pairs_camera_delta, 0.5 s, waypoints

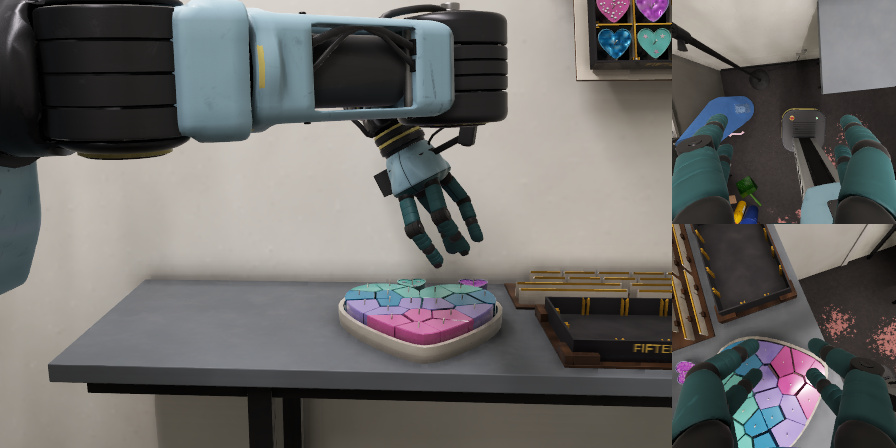R 148 25 892, 46 89 -1, -41 20 -89, 49, tips 19 -33 131, 19 33 131, -19 33 131, -19 -33 131. L -518 -182 769, 5 91 40, 98 3 -19, 112, tips 19 66 131, 19 -66 131, -19 -66 131, -19 66 131. Base. Camera 1197, -1 -98 -22

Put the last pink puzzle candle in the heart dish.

R: position x=+60 y=-7 z=-4 rotation rx=-0.7 ry=-42.9 rz=-9.4 grip=+1 thumb thumb_x=+0 thumb_y=+0 thumb_z=+0 index index_x=+0 index_y=+0 index_z=+0 middle middle_x=+0 middle_y=+0 middle_z=+0 | L: position x=+0 y=+0 z=+0 | base forward=+0 left=+0 turn_left=+0.0
